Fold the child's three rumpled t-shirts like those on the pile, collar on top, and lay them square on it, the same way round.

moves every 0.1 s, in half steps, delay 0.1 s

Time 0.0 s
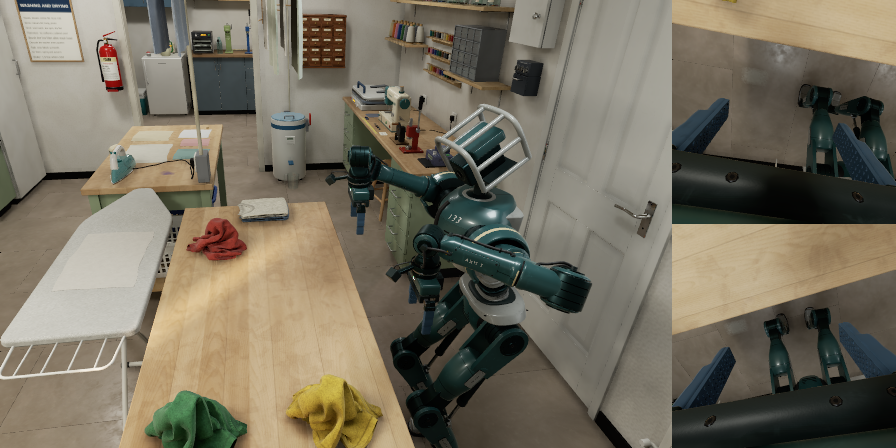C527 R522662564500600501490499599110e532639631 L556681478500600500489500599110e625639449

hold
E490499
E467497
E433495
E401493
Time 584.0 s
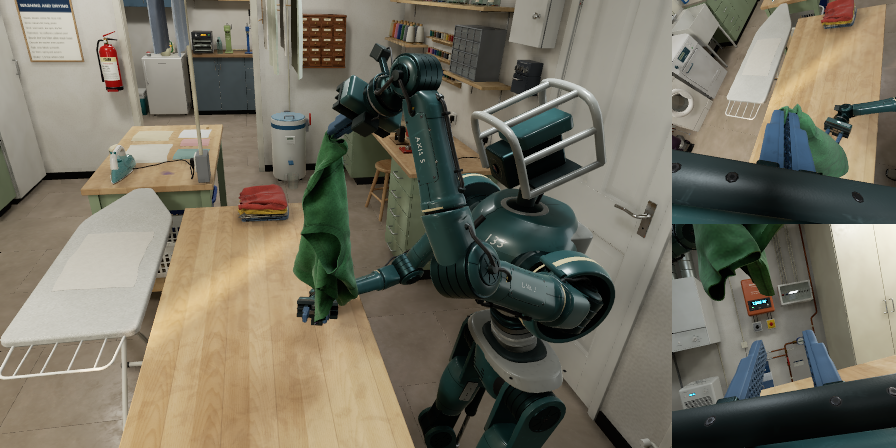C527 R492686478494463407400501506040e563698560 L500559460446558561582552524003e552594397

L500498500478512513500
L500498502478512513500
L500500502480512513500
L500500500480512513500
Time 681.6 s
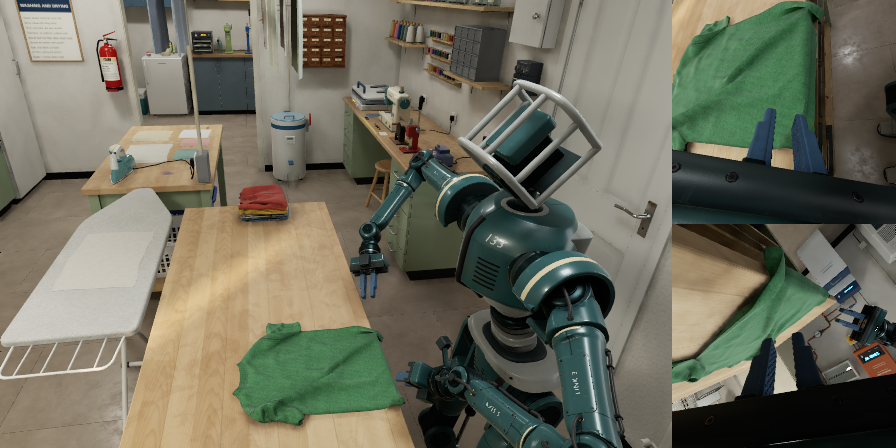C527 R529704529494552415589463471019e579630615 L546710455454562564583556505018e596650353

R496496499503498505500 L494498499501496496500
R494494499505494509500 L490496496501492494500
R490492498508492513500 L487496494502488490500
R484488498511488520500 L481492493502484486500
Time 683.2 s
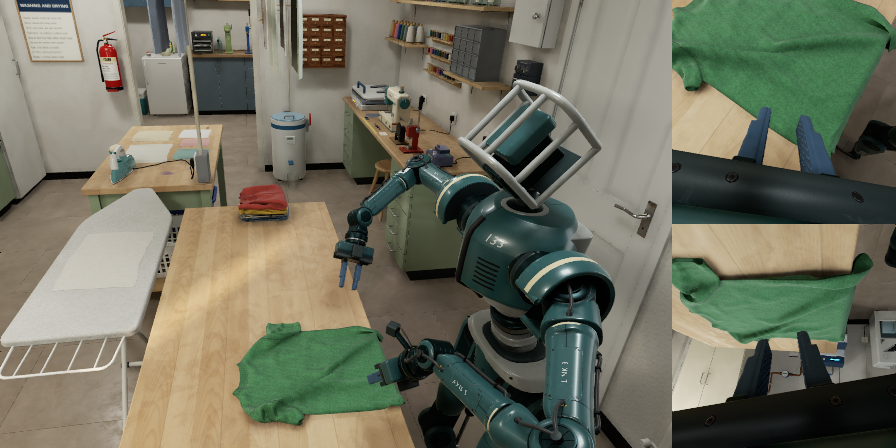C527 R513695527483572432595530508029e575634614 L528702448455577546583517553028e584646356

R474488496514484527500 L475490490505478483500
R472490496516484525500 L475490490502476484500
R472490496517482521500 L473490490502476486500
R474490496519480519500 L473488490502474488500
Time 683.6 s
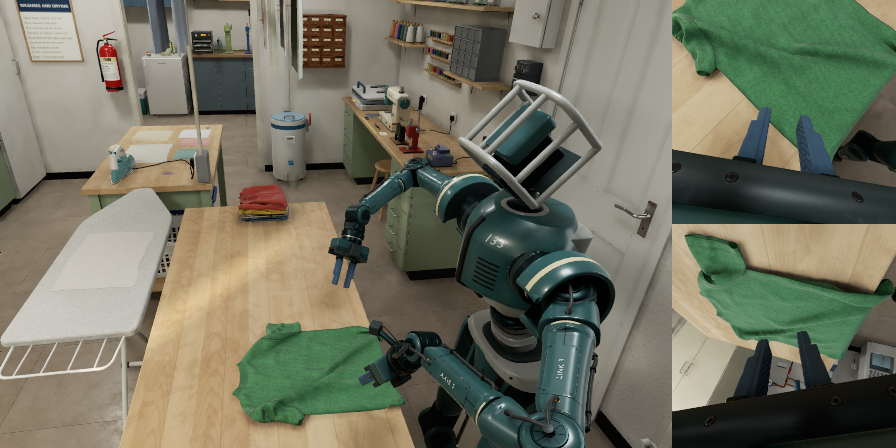C527 R508693526477575438586545524029e573636613 L523700446457581541574505567028e580644357

R476494496522478518500 L471486489500470490500
R476494496522478516500 L473486490500470490500
R474494496522478516500 L473486490499470492500e478490511
R472492496522478516500 L474488488499470492500
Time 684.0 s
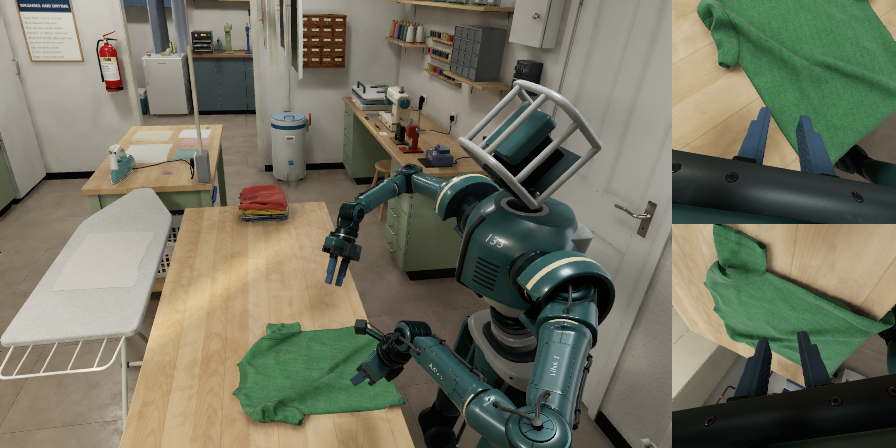C527 R503691525477581446574550544029e567641611 L517697444456584532558499581028e576644360

R472494496522480516500 L474490488502470490500
R472494496520480515500 L471488489502470490500
R472492496522478516500 L471486491500470490500
R472492496522478516500 L473486490499470492500
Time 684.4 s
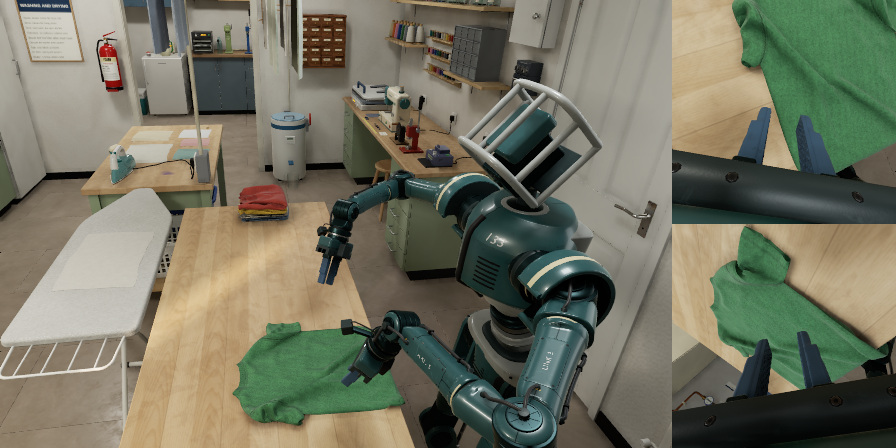C527 R497690524475586455560550563029e561645607 L511695441456587523538495592028e571642362

R473494494522478516500 L473488490501470492500
R473494494522478516500 L473490490502470490500
R470494495522478516500 L473490490500470490500
R470496495520478515500 L473490490499472492500
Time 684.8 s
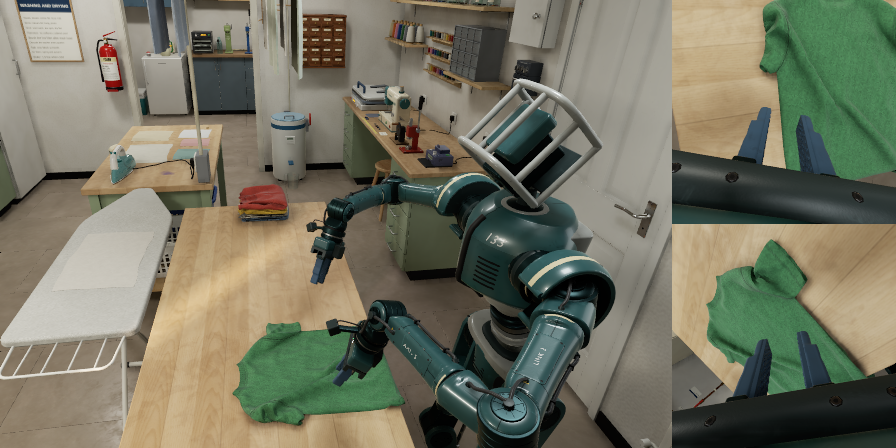C527 R491689523471589465542545579029e554648603 L505692439459590513516493598028e566641366

R468498495520478513500e467500479 L473492492499476492500
R468500495523476508500 L473494494497482493500e477488519
R468500495524474504500 L471494493497486493500
R467500493522474503500 L469492493497488495500
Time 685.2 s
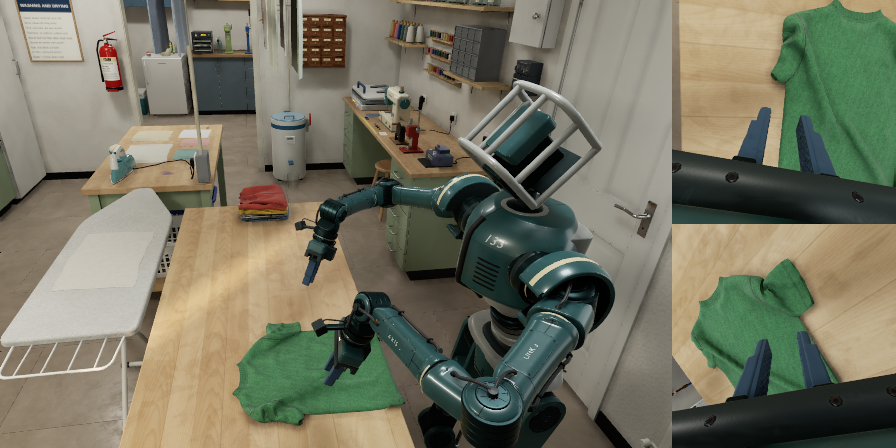C527 R485688522469592474524534591029e547649598 L500691437462592506500494600028e561640370

R465500492524474504500 L468492495497488495500
R460498494524474504500 L468492495497488495500
R460500494522474503500 L469494493497488495500
R460500494522474503500 L471494491497490495500
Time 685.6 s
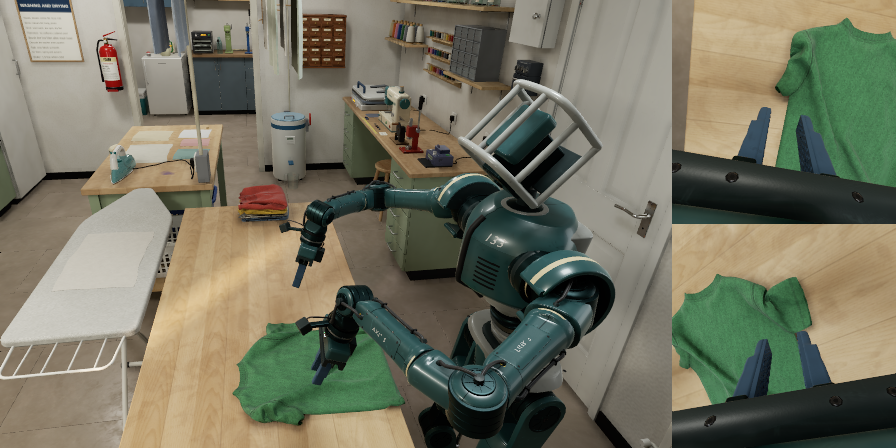C527 R477688521471594484504518598029e538649590 L493689435466594500491496599028e557638374

R462500494522474503500 L471494491497490495500
R468500495520480503500 L473496494497490495500
R474500496516484502500 L479498495497492495500
R482498497510488502500 L486498496
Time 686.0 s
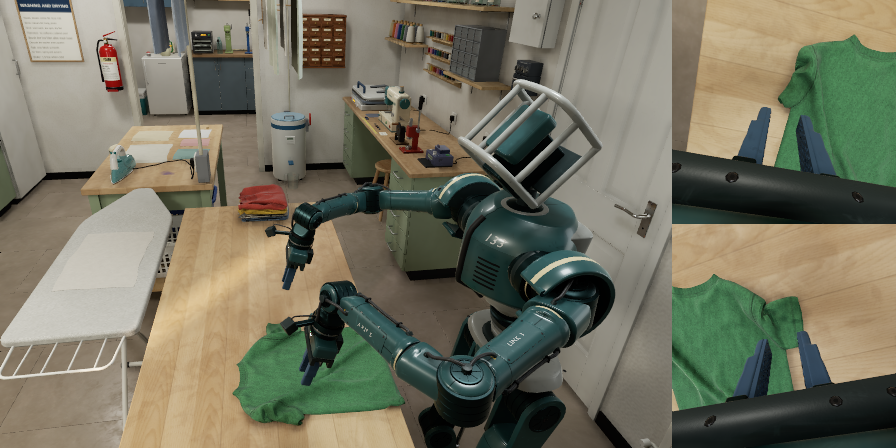C527 R470689520471595493487503599029e532648582 L487688434469595496483499599028e553637379

R490500498506494501500 L492496499500498500500
L496498499500498500500
R498500500
L500500500
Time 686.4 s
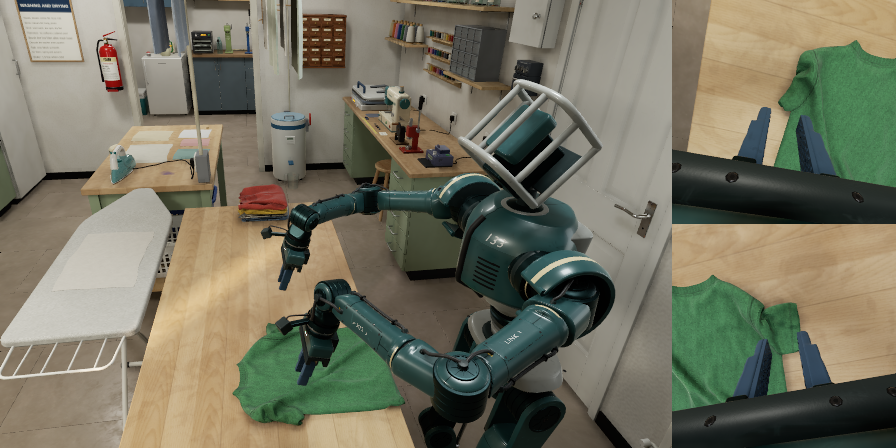C527 R468689519470595496483499599029e530647580 L485688433470595495481500598028e552637380

hold
L500500500
R500508500500498500500e500510502 L500510500e500504500
R500524500e500524502 L500524500e500520500
R500542500500500500500e500542500 L500540500e500540500
